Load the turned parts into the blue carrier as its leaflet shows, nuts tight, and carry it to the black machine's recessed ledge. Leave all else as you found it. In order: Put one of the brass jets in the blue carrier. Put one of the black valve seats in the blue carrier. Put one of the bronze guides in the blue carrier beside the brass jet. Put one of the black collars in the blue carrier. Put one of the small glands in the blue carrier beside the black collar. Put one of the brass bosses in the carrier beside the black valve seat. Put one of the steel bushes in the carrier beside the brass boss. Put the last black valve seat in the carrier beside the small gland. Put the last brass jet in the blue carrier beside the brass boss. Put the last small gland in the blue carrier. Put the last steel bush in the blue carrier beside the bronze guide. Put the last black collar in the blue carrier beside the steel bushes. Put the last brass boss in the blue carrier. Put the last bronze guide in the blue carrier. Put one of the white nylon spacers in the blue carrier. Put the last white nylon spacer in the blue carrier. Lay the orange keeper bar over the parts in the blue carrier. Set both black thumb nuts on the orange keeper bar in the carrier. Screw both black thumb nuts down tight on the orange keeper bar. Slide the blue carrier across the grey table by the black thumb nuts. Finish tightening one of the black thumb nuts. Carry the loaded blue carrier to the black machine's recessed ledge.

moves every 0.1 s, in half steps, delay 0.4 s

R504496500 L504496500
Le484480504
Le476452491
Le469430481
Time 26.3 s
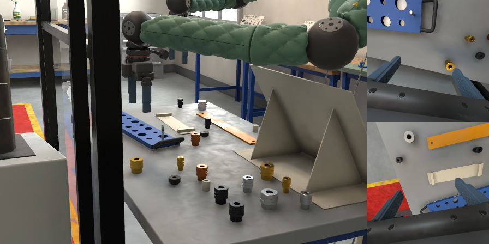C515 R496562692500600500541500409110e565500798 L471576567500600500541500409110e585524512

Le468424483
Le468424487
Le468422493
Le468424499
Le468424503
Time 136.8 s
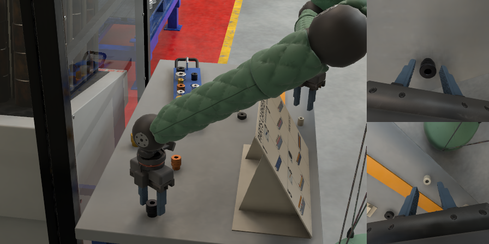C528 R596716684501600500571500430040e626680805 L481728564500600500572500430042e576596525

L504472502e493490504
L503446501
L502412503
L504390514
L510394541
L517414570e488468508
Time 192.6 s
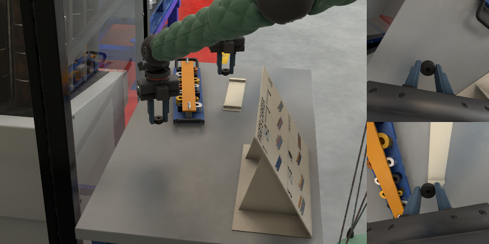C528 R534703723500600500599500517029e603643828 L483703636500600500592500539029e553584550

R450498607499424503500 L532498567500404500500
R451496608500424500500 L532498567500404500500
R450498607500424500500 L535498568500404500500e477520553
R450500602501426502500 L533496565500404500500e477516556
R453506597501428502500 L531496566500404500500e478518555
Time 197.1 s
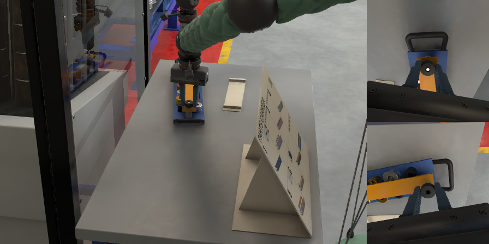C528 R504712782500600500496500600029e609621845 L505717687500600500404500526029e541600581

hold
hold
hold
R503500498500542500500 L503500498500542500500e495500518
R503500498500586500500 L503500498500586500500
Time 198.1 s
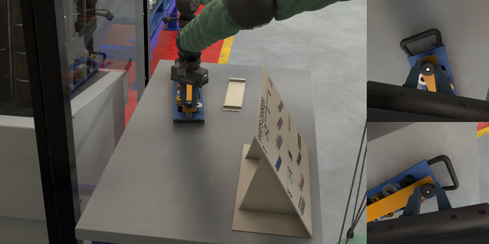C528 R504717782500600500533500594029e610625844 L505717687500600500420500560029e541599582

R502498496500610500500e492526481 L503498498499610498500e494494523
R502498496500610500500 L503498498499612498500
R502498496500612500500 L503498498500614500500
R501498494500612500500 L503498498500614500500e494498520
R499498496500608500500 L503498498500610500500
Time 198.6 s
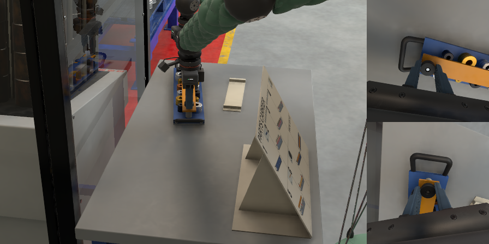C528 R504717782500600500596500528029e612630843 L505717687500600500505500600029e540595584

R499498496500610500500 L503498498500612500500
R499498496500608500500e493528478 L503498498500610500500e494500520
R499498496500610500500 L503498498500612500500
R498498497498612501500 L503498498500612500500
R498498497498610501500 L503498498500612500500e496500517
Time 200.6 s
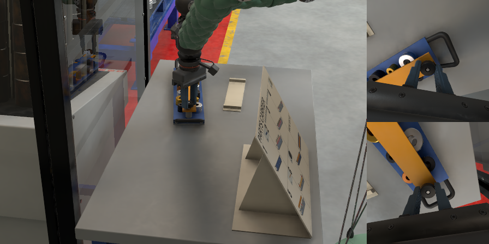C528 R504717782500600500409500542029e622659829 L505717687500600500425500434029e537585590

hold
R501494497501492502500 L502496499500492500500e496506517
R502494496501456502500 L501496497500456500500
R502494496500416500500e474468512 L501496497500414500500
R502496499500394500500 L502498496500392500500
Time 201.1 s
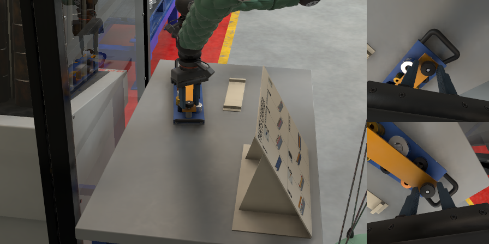C528 R504717782500600499420501560038e623662827 L505717687500600500413500450038e537585591

R502496499500386500500 L502498499500386500500
R502498496500386500500e473466513 L503498498500388500500
R501494497500386500500 L503496498500388500500
R502494499500386500500 L502496499500386500500e500516507
R503496498500388500500 L501496497498388501500
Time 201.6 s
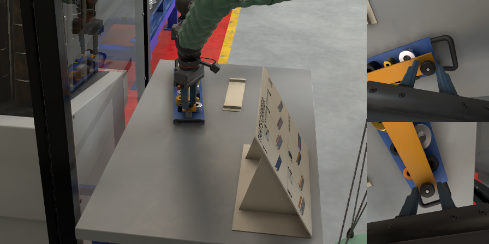C528 R504717782500600500400500505038e622656831 L505717687500600500456500410038e537584591

R502496499500388500500 L501496497498388501500
R502496499500390500500 L503498498501388502500
R501494497500388500500e473472503 L503498498501386502500e502522503
R502496496500388500500 L502498496500388500500
R502496499500388500500 L502498499500388500500
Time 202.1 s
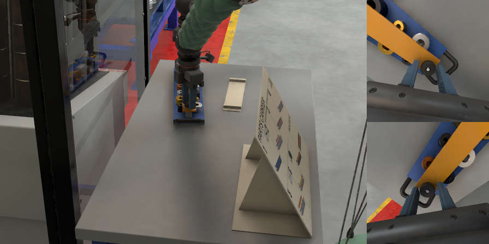C528 R504717782500600500443500418038e618647836 L505717687500600499552499415038e537586589

R502496499500386500500 L502498496500386500500e500520507
R502496499500386500500 L503496498501386502500
R503496498500386500500e475476498 L502496499501386502500
R503496498500386500500 L503498498500386500500
R501496497500386500500 L502498499500386500500
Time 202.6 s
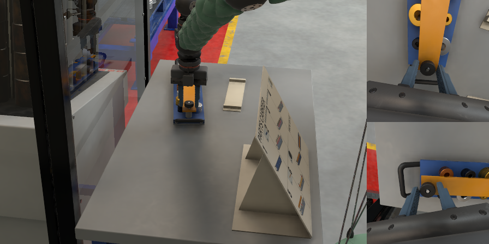C528 R504717782500600500537500407038e616640840 L505717687500600500600500498038e538589587

R501496497500388500500 L502498499500388500500e502524506
R502496499500388500500 L501498497500388500500
R502496499500388500500 L501496497500388500500
R503496498500388500500e477482494 L502498496500386500500e503524505
R501494497500386500500 L503498498498386501500
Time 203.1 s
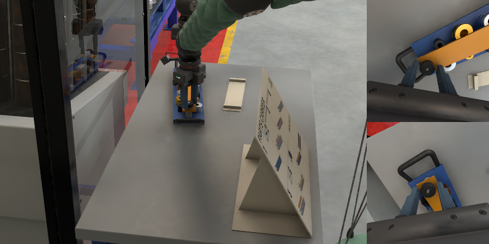C528 R504717782500600500599500483038e613633842 L505717687500600500555500584038e539592585

R502496499500388500500 L502496499498388501500
R502496496500388500500 L503498498500388500500e503528505
R503496498500386500500 L502498496500388500500
R501494497498384501500 L503498498500386500500
R502498499500396500500e479488490 L503498498500396500500e503526505
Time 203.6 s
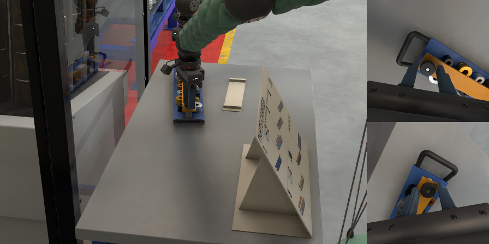C528 R504717782500600500568500573038e610627844 L505717687500600500459500591038e540595584

R502498499500432500500 L502496499501430502500
hold
R503498498500496500500 L502498499500496500500
hold
L502498496
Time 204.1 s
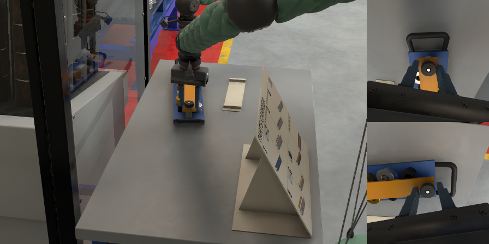C528 R504717782500600500479500598038e608623844 L505717687500600500402500519038e541600581

R503494498
R504494495500500500478 L501496494500500500478
R502494496
hold
hold
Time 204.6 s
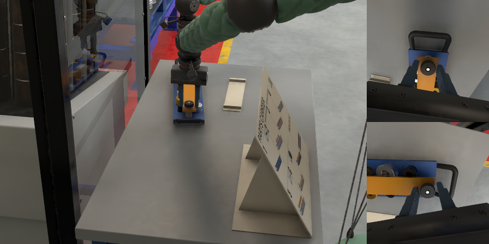C528 R504717782500600500474500597038e608622844 L505717687500600500401500514038e541600581

R503496498500508500500 L503498498500508500500
R503496498500544500500 L503498498500544500500
R503496498500586500500 L503498498500586500500e493496522
R502496496500606500500 L503498498500606500500
R502496496500612500500e492522484 L503498498500612500500
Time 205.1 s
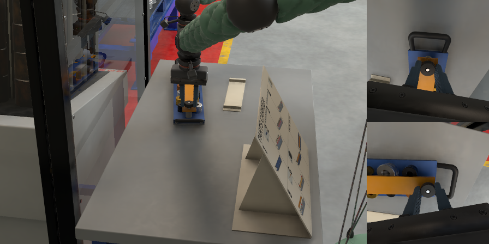C528 R504717782500600500474500597029e608622844 L505717687500600500401500515029e541600581

R502496496500614500500 L503496498500614500500
R502496496500614500500 L503496498500614500500e493492522
R502496496500614500500 L503496498500614500500
R502496496500614500500 L505496497500614500500
R502494496500614500500 L504496495502612499500e495496518
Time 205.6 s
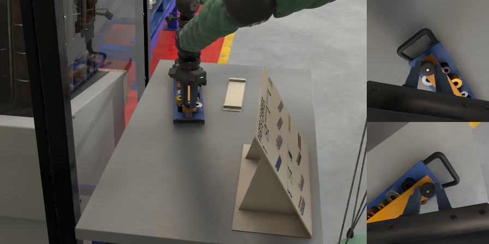C528 R504717782500600500550500586029e610625844 L505717687500600500441500581029e540597583

R502494496500616500500 L504496495500614500500
R502494496500614500500e491526479 L504496495500614500500
R502494496500614500500 L504496495500614500500
R501494497500614500500 L504496495499614498500e494498523
R501494497500614500500 L503496493499614498500
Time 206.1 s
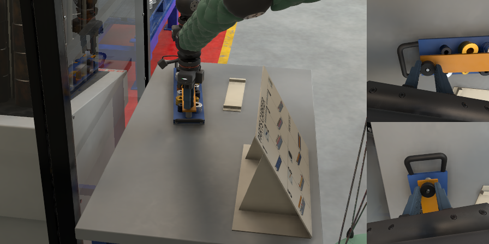C528 R504717782500600500600500503029e612631843 L505717687500600500536500593029e539593585

R501494497500614500500 L503496493500616500500
R501494497500612500500e495530477 L503496493500614500500e496500519
R501494497500614500500 L503496493500612500500
R501494497500616500500 L503496493498614501500
R501494497500614500500 L501496494498614501500
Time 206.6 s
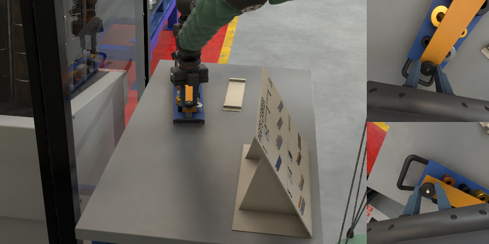C528 R504717782500600500557500417029e615637841 L505717687500600500598500519029e538590587

R501494497498612501500e498532475 L501496494498612501500e495500522
R501494497498612501500 L501496494498612501500
R501494497500612500500 L501496494498612501500
R501494497500612500500 L501496494500612500500e497502514
R501494497500614500500 L501496494500614500500
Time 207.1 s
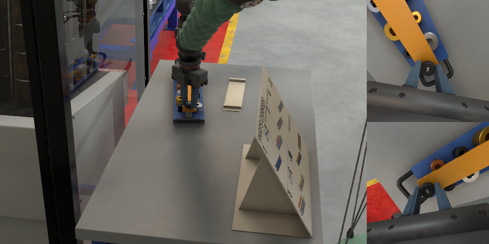C528 R504717782500600500461500408029e617644838 L505717687500600500568500427029e538588588

R501494497500612500500e496534469 L499496496498612501500
R501494497500614500500 L499496496500614500500
R502494499500612500500 L499496496500614500500e496504519
R501494497500604500510 L499496496501604502510
R502494499500568500509 L501496497501568502509
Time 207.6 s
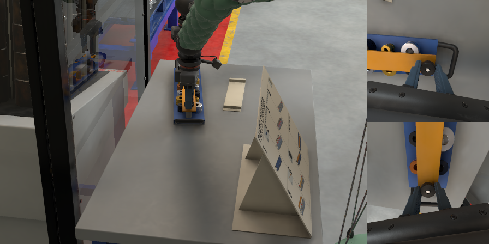C528 R504717782501600500401501484029e620653834 L505717687500600500475500403029e537585589

R503494498500526500500
hold
R501498497500492500500 L502496499498492501500
R501498497500456500500 L502496499498456501500
R502496499501416502500e475468514 L502496499500416500500e500516507
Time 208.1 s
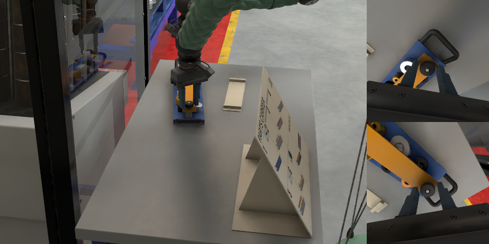C528 R504716782500600500420501560039e623661828 L505717686500600500413500451039e537584590

R502496499501392502500 L502498496500392500500
R502494499500388500500 L503498498500388500500
R502496496500388500500 L503498498500388500500e500520507
R502494499500388500500 L501496497501388502500
R502496499500388500500e473466510 L501496497501386502500
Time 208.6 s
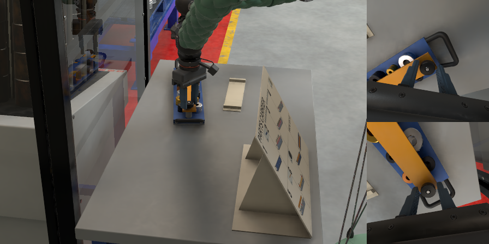C528 R504717782500600500403500524038e622658830 L505717687500600500439500421038e537584591

R503496498500386500500 L503498498500384500500
R502496499500388500500 L502496499500388500500e500518507
R503496498499386498500 L502496499500388500500
R502496499500388500500 L502498496501388502500
R502496499500388500500 L502498496501388502500e501520504
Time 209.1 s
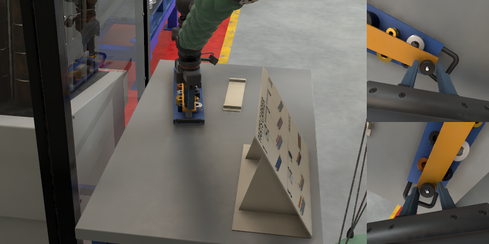C528 R504717782500600500427500432038e619649836 L505717686500600500534500406038e537586589

R501494497500388500500e473474499 L502496496500388500500
R501494497500386500500 L502496499500386500500
R502496499500386500500 L503498498500386500500
R503498498500386500500 L503498498500386500500
R503496498500388500500e476478496 L502496499500388500500e502522506
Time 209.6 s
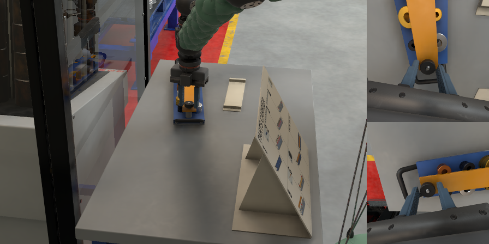C528 R504717782500600500519500402038e616641840 L505717686500600500597500477038e538588587

R501494497500388500500 L502498499501388502500
R502494499500386500500 L502498499499386503500
R503496498500386500500 L502500496500386500500e502524506
R503496498500388500500 L501496497500388500500
R501496497500388500500 L501496497500388500500
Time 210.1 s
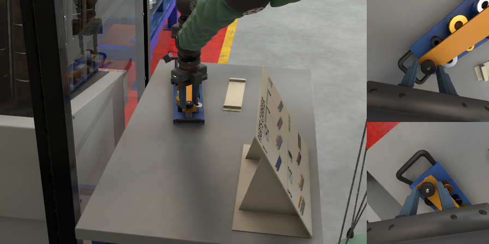C528 R504717782500600500593500463038e613634842 L505717687501600500571500570038e538591586

R501498497500386500500e476484492 L503498498500386500500
R502496499500386500500 L503498498500384500500e502522506
R502494499500386500500 L503496498500386500500
R502496496498386501500 L502496499500386500500
R502496496498386501500 L503498498500388500500
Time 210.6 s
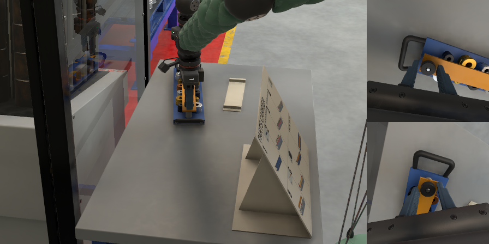C528 R504717782500600500581500558038e611628843 L505717686500600500480500598038e539594584

R502496499500394500500 L502498499500394500500e503524505
R502496499500432500500 L502498496498432501500
R501496497500474500500 L501496497500472500500
L502496499
hold
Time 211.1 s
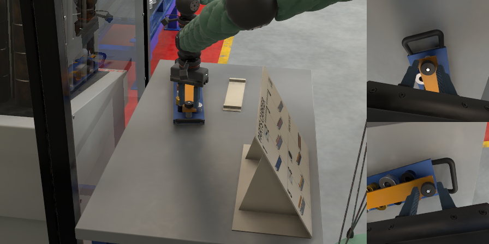C528 R504717782500600500494500600038e609623844 L505717687500600500406500535038e541599581

hold
hold
R503498498
R503500498501500502478 L502498499500500500478
hold
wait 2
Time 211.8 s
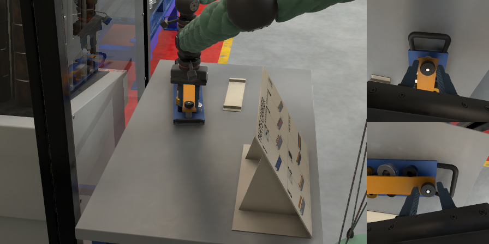C528 R504717782500600500474500597038e608622844 L505717686500600500401500515038e541600581

R503496498500506500500 L503498498501508502500
R503496498500544500500e487510487 L503498498501546502500
R503496498500586500500 L503498498500586500500
R503496498500608500500 L503498498500606500500e493494522
R503496498500610500500 L503498498500610500500
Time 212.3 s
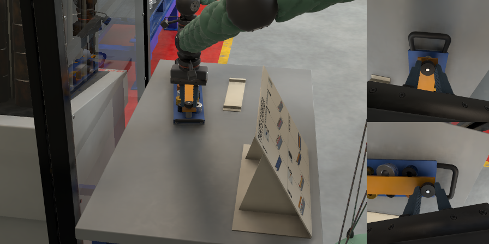C528 R504717782500600500474500597028e608622844 L505717687501600500401501515028e541600581

R503496498500614500500 L503498498500614500500
R503496498500614500500e494526483 L503498498500614500500e493494522
R502496496500616500500 L503498498500614500500
R502496496500614500500 L505498497500614500500
R502496496500614500500 L504498495500614500500e494498520
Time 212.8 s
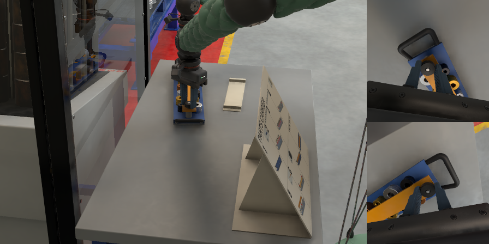C528 R504717782500600500541500591028e610625844 L505717687500600500433500575028e540597583

R503496498500614500500 L504498495500612500500
R502496499500612500500e495526482 L504498495500612500500
R502496499500612500500 L504498495500612500500
R502496499500612500500 L504496495500612500500e494496520
R502496499500614500500 L504496495500614500500
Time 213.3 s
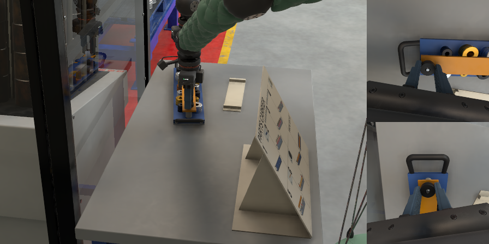C528 R504717782500600500599500513028e612630843 L505717687500600500528500596028e539593585

R502496499500614500500 L504496495500614500500
R501496497500612500500e496530479 L503496493500612500500e496502519
R501496497500612500500 L503496493500610500500
R501496497500614500500 L501496494497612499500
R502494499500614500500 L501496494498614501500e496502517
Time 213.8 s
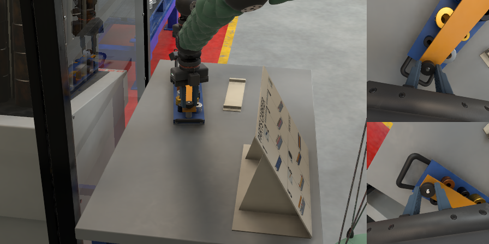C528 R504717782500600500565500424028e614636841 L505717687500600500596500528028e538590587

R502494499500612500500 L501496494500612500500
R502494499500612500500 L501496494500612500500e496502517
R501494497501612502500 L501496494500612500500
R501494497501614502500e496532472 L501496494498614501500
R502494499500612500500 L501496494498612501500
